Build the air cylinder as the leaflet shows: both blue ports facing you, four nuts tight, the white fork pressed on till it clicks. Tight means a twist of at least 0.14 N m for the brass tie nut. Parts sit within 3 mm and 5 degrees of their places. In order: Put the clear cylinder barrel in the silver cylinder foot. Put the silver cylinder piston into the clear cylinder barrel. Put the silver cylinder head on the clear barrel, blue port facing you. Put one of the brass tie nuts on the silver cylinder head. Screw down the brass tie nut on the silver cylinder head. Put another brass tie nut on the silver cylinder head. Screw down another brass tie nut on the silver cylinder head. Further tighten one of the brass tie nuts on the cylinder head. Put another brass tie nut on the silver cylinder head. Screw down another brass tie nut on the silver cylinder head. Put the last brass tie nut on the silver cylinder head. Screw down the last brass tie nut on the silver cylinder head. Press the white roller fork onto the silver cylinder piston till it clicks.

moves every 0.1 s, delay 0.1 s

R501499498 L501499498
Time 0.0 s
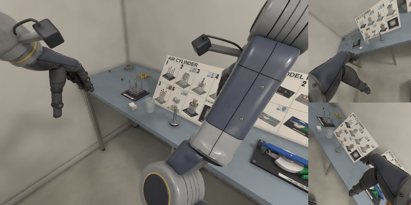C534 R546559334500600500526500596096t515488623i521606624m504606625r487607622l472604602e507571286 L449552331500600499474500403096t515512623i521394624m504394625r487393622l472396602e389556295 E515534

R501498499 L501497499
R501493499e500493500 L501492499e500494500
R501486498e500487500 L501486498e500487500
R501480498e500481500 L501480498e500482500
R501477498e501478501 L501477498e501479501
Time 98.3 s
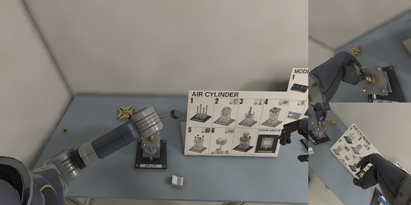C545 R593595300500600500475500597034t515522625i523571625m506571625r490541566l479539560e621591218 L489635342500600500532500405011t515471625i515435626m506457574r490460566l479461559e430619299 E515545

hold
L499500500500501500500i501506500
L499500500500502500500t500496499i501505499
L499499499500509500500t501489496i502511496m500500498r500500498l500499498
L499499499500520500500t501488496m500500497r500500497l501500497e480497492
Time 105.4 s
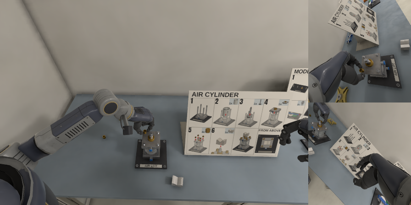C545 R593595300500600500475500597034t515522625i523571625m506571625r490541566l479539560e621591218 L489635342500600500415499447008t516469624i516437625m507455563r491459557l478458551e401603294 E515545

L500499500501452500500i499499500m500502506r499501502l501502503
L500499499500453500500t499502500i499499500m500502507r499501506l500501503e529518511
L500500499500453500500m500502505l501501505
L499500500500452501500m499500505l500501504
L499500499499452501500m499499504r500500502l500501504e546508524
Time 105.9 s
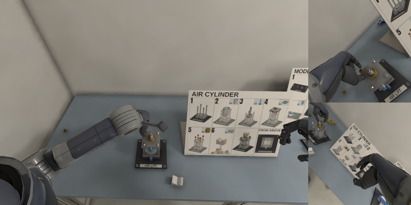C545 R593595301500600500475500597034t515522625i523571625m506571625r490541566l479539560e621591219 L489635343501600500488500401010t515471624i515436625m507457570r490460562l479460556e413614294 E515545

L499500498499454501500r500500502l500501502
L499500498500470501500r500500502l500500502
L499501498500489501500m500500502r500500502
Lm500500501
Lt500500501
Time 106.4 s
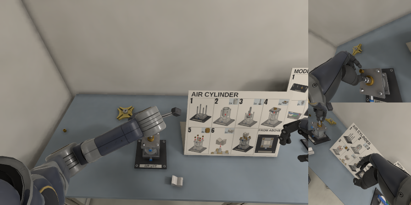C545 R593595300500600500475500597034t515522625i523571625m506571625r490541566l479539560e620591218 L489635342501600501540500409010t515471624i515435625m506457574r490460565l478461559e430617301 E515545

L499500499l501500500
hold
Lt500495500i500504500
Lt500494500
L499500499500501500500t500494500i500504500
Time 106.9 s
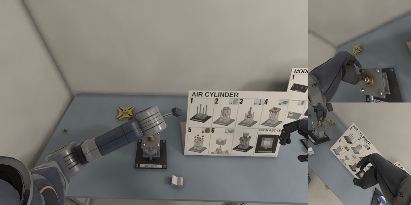C545 R593595300500600500475500597034t515522625i523571625m506571625r490541566l479539560e620591218 L489635342500600500540500408008t515469625i516437625m506457574r490460566l479461559e430617302 E515545

L499500499500502500500t500499500i500501500
L499499499500508500500t501492497i501507498m500500499r500500499l500500499
L499499500500519500500t502483494i503515495m500500497r500500497l500500497e480497494
L499500500500532500500t503477491i504521491
L498500500500544500500t503475490i504522490m500500497r500500497e458492482
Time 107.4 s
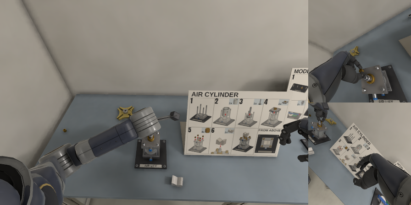C545 R593595300500600500475500597034t515522625i523571625m506571625r490541566l479539560e620591218 L489635342500600500520500402001t515465624i517442625m506456572r490460564l479461558e426617300 E515545

L499499500500551500500m500500497r500500497l501499498
L499499500500553500500i502520491m500500497l501499498e457481482
L499500499500553499500t503476490i504519492m500500497r500500497l501499498
L498500499500552499500t503477490i503518492m500500497r500499497l500500498
L499499500500550499500t503479491i502517492m500500497l500500498
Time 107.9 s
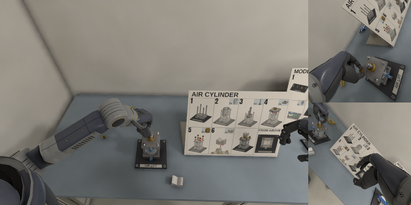C545 R593595301500600500475500597034t515522625i523571625m506571625r490541566l479539560e621591219 L489635342499600500432499427000t514464624i520443625m506456568r490460560l479460555e405608292 E515545

L500499500500549499500t506481492m500500497r500499497l500500498
L499499501500547499500t506480492m500500497l500499498
L499499501500541499500t504477490i504521490m500499498r500499498
L500499500500531499500t503474489i505523489m500499498l500499499
L500499499500516500500t502473488i505525488r500499499l500499499
